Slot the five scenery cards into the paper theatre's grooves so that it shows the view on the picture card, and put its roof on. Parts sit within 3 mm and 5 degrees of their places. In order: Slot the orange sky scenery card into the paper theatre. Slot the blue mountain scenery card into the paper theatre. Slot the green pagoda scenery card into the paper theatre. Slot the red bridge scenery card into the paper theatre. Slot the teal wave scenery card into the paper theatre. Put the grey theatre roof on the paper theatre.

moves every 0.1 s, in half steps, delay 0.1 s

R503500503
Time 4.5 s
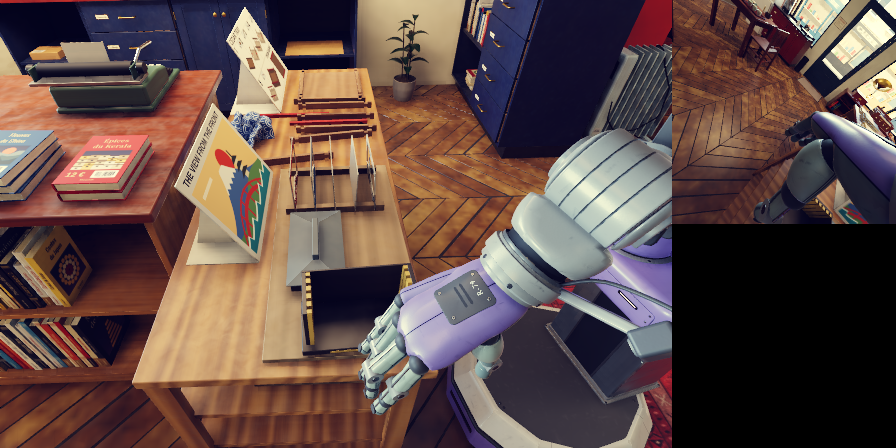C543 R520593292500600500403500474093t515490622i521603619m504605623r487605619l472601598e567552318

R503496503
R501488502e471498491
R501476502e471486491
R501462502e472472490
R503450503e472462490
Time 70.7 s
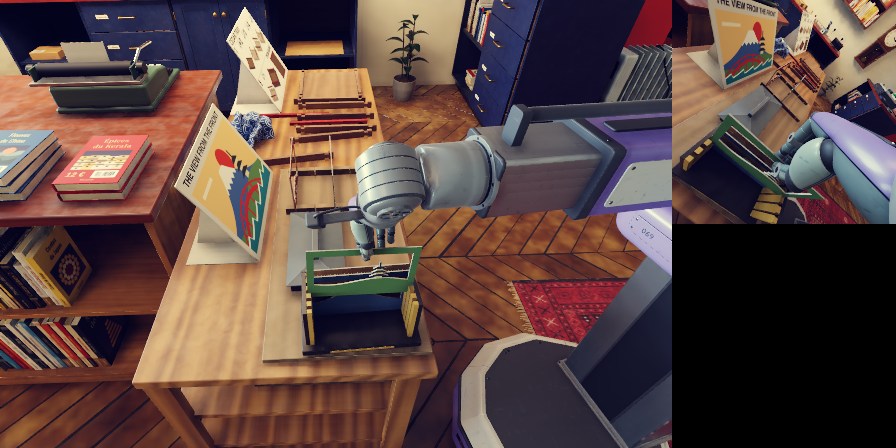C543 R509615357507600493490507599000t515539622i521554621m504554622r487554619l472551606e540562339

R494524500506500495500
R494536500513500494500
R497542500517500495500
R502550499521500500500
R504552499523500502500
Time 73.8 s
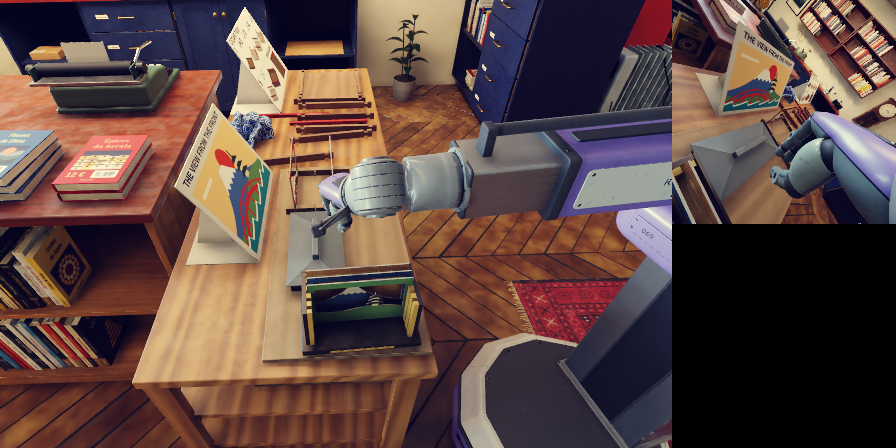C543 R496621387505598521449484584014t515533622i521562623m504562623r487562619l472564608e540574357

R467502614495456497500
R467500614495456497500
R464500614495458497500
R461498616495458497500
R461498616495458497500
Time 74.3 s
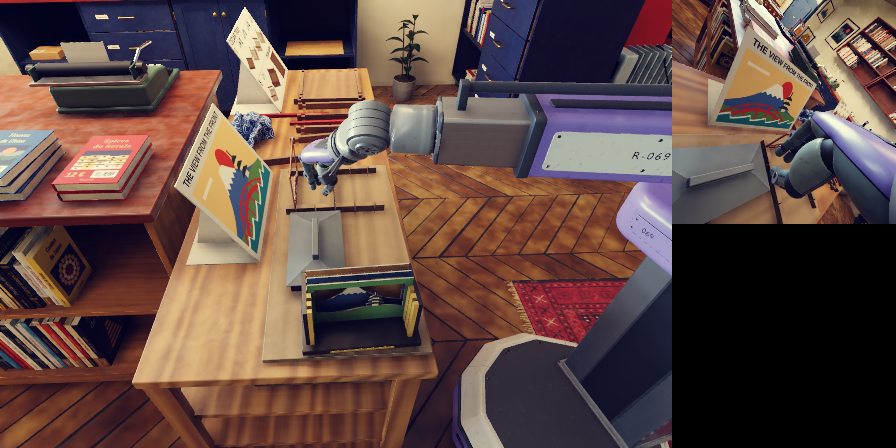C543 R487621414502598518422491562014t515533622i521562623m504562623r487562619l472564608e538572387

R463496615496458498500
R463498615495456497500
R461498614495458497500
R460502615495458497500
R460508618495458497500
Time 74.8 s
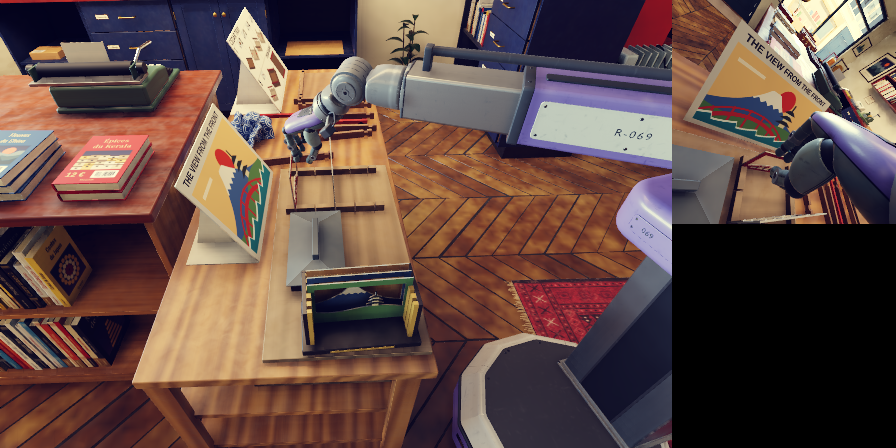C543 R477620440501599514405496531014t515533622i521562623m504562623r487562619l472564608e530570419

R463514612495460497500
R467518598495464497500
R475522575496472498500
R484528551499480498500
R492530531
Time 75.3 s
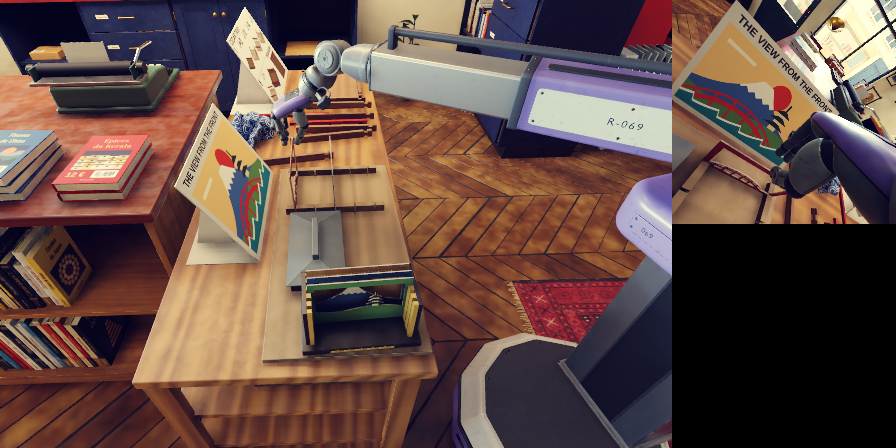C543 R469625462501599511400500504014t515533622i521562623m504562623r487562619l472564608e521573446

R498524513500496500500
R501516504
R503510500
R503506500
hold
